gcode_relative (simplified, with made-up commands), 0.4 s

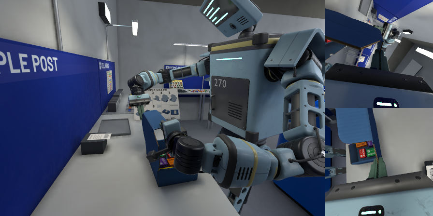R 487 -139 204, -6 58 -81, 100 -3 -9, 2. L 462 126 248, -2 -100 -1, 23 -1 97, 2. Base. Camera 650 646 460, -32 -91 -25, -95 32 3

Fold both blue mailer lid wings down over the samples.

T1 G91 G1 X0.0 Y0.0 Z0.0 A0.0 B0.0 C0.0 S0.4
T2 G91 G1 X2.0 Y0.0 Z6.7 A0.1 B11.3 C0.1 S18.7
